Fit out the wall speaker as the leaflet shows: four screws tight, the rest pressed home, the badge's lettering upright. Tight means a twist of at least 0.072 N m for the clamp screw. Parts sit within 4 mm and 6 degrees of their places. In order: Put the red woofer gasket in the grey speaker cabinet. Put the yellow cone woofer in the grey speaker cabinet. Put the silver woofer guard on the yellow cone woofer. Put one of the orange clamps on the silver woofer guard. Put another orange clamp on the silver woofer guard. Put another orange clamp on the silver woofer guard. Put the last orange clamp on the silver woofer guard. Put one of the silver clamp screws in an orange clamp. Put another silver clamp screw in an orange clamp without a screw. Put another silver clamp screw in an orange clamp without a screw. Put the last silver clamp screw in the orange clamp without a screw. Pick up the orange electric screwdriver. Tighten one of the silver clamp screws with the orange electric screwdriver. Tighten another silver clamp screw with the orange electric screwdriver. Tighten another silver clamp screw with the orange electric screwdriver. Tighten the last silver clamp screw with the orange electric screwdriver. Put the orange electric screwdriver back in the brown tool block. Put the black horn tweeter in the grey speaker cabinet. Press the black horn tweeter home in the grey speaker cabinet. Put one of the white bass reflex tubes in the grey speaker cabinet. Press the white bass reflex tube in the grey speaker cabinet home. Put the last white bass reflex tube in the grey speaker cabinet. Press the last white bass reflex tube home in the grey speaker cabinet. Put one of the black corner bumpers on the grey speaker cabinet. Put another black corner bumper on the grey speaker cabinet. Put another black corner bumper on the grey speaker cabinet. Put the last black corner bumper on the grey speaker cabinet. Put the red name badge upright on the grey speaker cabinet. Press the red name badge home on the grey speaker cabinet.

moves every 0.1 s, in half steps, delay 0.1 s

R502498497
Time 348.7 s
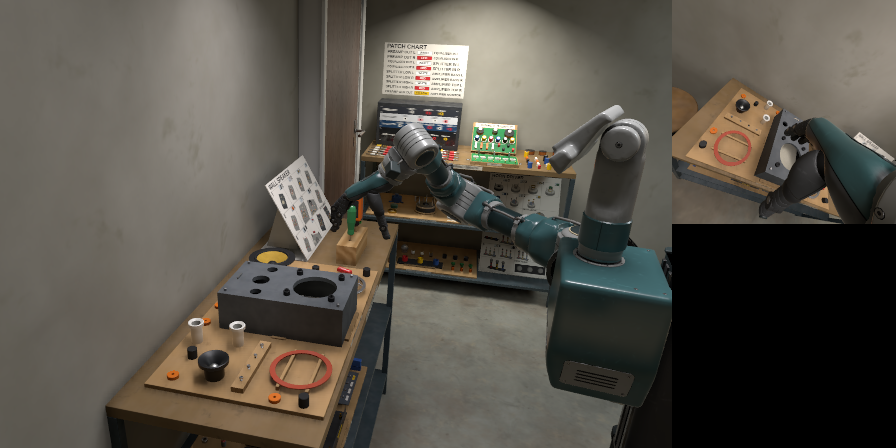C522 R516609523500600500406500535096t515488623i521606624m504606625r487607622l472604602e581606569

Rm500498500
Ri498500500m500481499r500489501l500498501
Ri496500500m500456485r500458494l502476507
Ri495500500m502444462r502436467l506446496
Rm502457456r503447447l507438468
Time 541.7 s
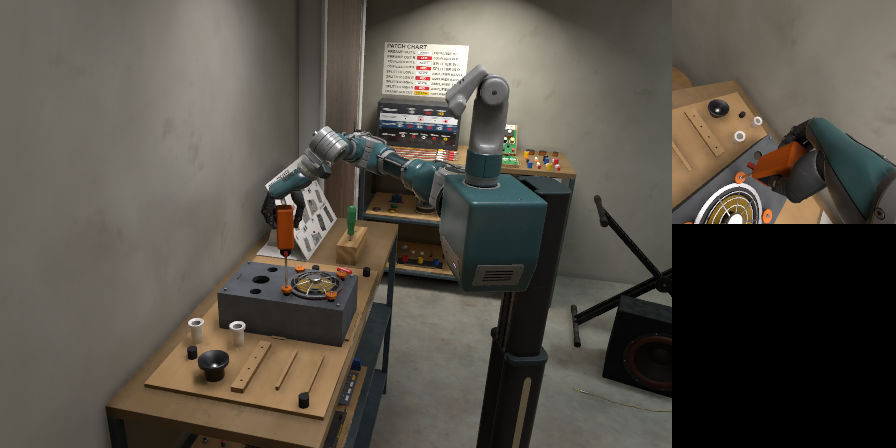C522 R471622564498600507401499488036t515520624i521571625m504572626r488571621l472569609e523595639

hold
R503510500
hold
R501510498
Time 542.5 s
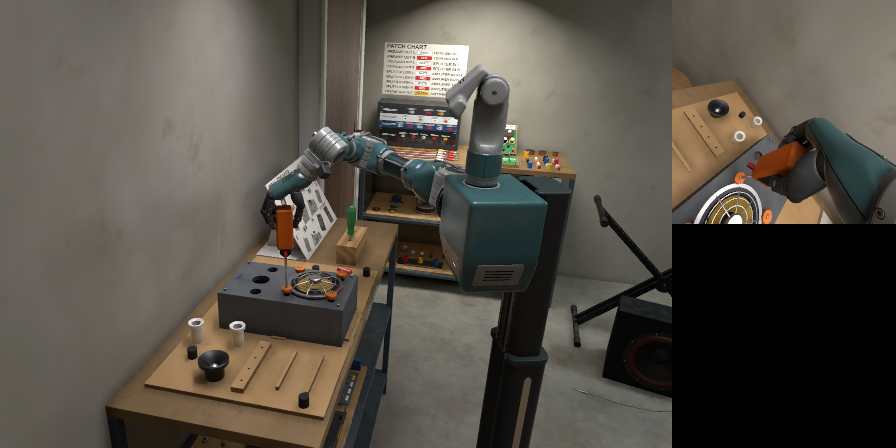C522 R471622564498600507401499488036t515520624i521571625m504572626r488571621l472569609e523595639

Rt503533489r500492497
hold
hold
hold
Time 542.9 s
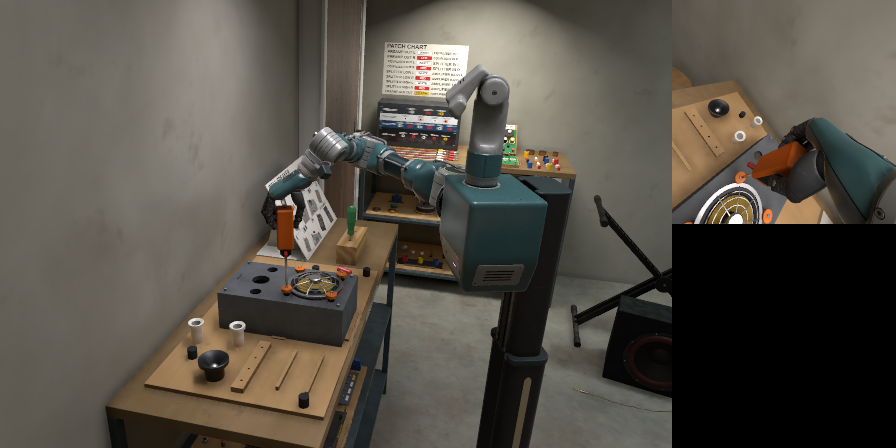C522 R471622564498600507401499488036t516520624i521571625m504572625r488570621l472569609e523595640

hold
hold
hold
hold
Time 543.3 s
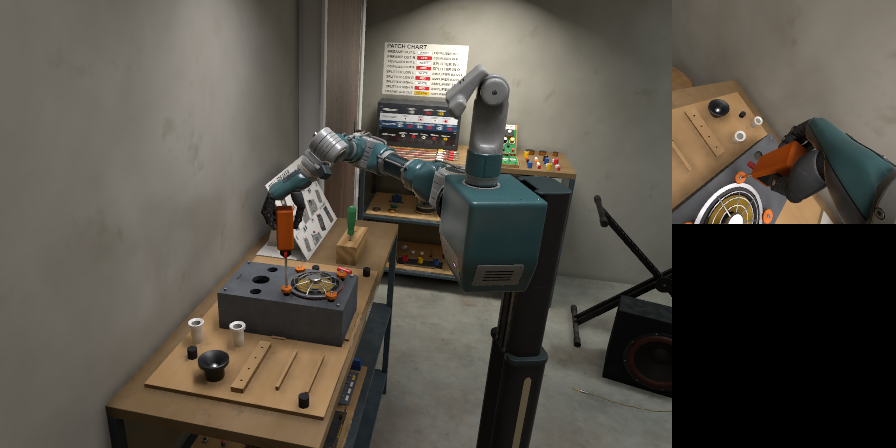C522 R471623564498600507401499488036t517521624i521572625m504572625r487570620l472569609e523595640

hold
R501510498
Rt500532490i499482495r501494498
R504510498502500501500
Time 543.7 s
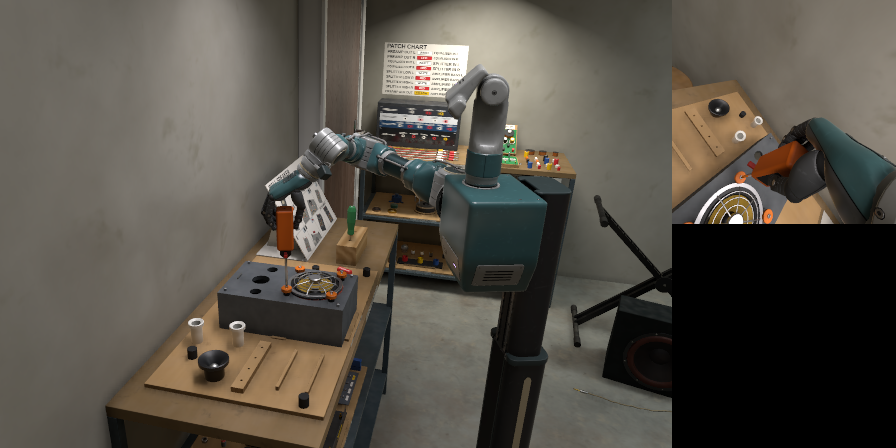C522 R471623564498600507401499488036t517521624i521572625m504572625r487570620l472569609e523595640

hold
hold
hold
hold
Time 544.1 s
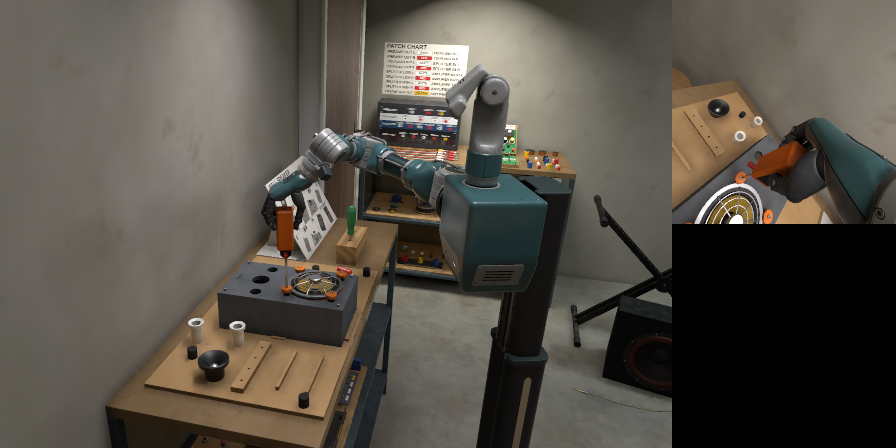C522 R471623564498600507401498488036t517521624i520572625m504572625r488571620l472569609e523595640

Rt499532490
hold
hold
hold
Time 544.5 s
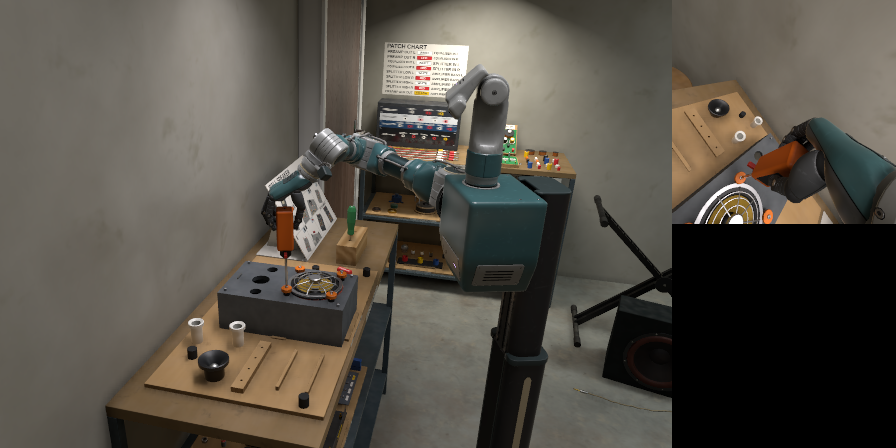C522 R471623564498600507401499488036t516521624i520572625m504572625r488571620l472569609e523595640

hold
hold
hold
hold
